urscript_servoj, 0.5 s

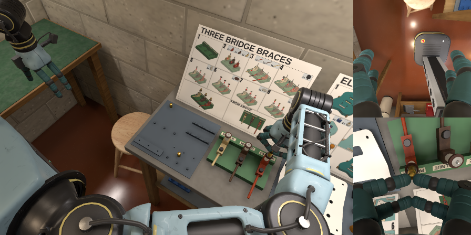R joints 77 60 -80 68 85 -87 -71, 534 -448 946, 0 0 -100, 20 98 0, 1, tips 19 -9 109, 19 9 109, -19 6 107, -19 -6 108. L joints -7 127 13 140 -62 65 -39, 318 250 1047, 0 0 -100, 0 -100 0, 112, tips 19 66 131, 19 -66 131, -19 -66 131, -19 66 131. Torso joints 731. Base. Camera 93 -344 1553, 51 29 -81, 52 -86 2
servoj([1.3515, 1.0498, -1.4003, 1.1831, 1.4820, -1.5123, -1.2388]) # right
rq_move(252) # right
set_thumb([0.019, -0.009, 0.109]) # right
set_index([0.019, 0.009, 0.109]) # right
set_middle([-0.019, 0.006, 0.107]) # right
set_ring([-0.019, -0.006, 0.108]) # right
servoj([-0.1222, 2.2091, 0.2255, 2.4506, -1.0866, 1.1392, -0.6847]) # left
rq_move(0) # left
set_thumb([0.019, 0.066, 0.131]) # left
set_index([0.019, -0.066, 0.131]) # left
set_middle([-0.019, -0.066, 0.131]) # left
set_ring([-0.019, 0.066, 0.131]) # left
set_torso([0.731])
set_base([0.000, 0.000, 0.0000])

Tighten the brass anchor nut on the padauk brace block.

servoj([1.2961, 1.1216, -1.3401, 1.2502, 1.4615, -1.5167, 0.0420]) # right
rq_move(255) # right
set_thumb([0.019, -0.004, 0.106]) # right
set_index([0.019, 0.001, 0.104]) # right
set_middle([-0.019, 0.001, 0.105]) # right
set_ring([-0.019, -0.001, 0.105]) # right
servoj([-0.1223, 2.2099, 0.2292, 2.4479, -1.0826, 1.1420, -0.6862]) # left
set_torso([0.730])
set_base([0.000, 0.000, -0.0002])
